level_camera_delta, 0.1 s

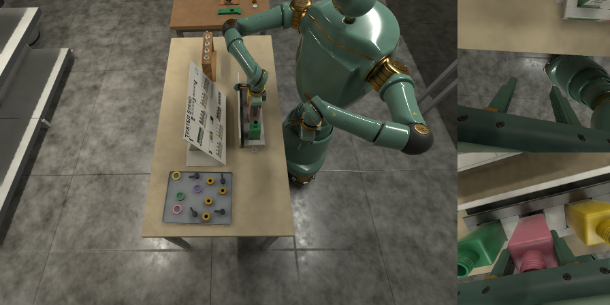R 94 958 720, 1 100 0, 0 0 100, 51. L 270 880 495, 0 100 -1, 17 1 99, 56. Base. Camera 1071, -3 89 45, 100 3 0

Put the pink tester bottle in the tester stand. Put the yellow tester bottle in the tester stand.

R497503501500500500494 L500500500 B500500500
